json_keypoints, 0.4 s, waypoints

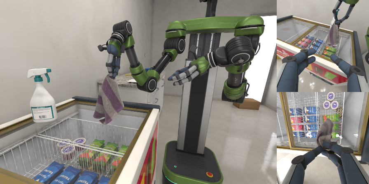R 591 -473 1089, 18 -7 -98, -98 -8 -18, 0, tips 0 -7 144, 12 8 146, -12 2 146. L 579 -198 1081, 30 -82 -49, -94 -34 0, 37, tips 0 28 145, 12 -27 147, -12 -26 146. Camera 1123 -187 1163, -93 -27 -25, -29 96 1
{"right": {"points": [568.9, -464.2, 1207.1, 600.8, -472.2, 1091.3, 581.1, -473.8, 1087.7], "thumb": [0.0, -6.7, 144.5], "index": [11.5, 8.0, 146.2], "middle": [-11.5, 1.6, 146.1]}, "left": {"points": [543.0, -99.9, 1140.0, 551.5, -208.1, 1081.2, 605.5, -188.6, 1081.1], "thumb": [0.0, 27.9, 145.3], "index": [11.5, -27.1, 146.5], "middle": [-11.5, -26.3, 146.5]}}

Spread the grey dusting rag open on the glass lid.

{"right": {"points": [573.7, -438.0, 1293.1, 621.3, -451.8, 1183.4, 602.6, -455.9, 1177.6], "thumb": [0.0, 23.3, 124.7], "index": [11.5, -15.4, 133.1], "middle": [-11.5, -22.0, 131.2]}, "left": {"points": [542.8, -132.7, 1131.5, 542.8, -242.1, 1074.4, 598.4, -226.9, 1074.5], "thumb": [0.0, 28.2, 145.3], "index": [11.5, -26.7, 146.6], "middle": [-11.5, -26.7, 146.6]}}
